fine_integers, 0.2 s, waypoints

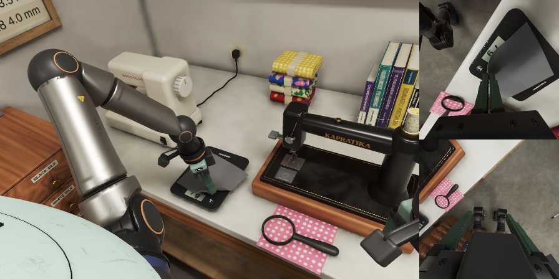R 409 37 1030, 0 0 -100, 0 -100 0, 80. L 216 473 799, 17 -2 -98, 4 100 -1, 2. Camera 178 -86 1468, 8 75 -66, 97 -22 -14
40940,3727,102996,31414,-23,25,8000,21638,47344,79901,622,29670,-227,228

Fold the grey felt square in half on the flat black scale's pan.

40939,3730,102992,31414,-22,26,8000,21622,47276,79850,226,29671,-193,0
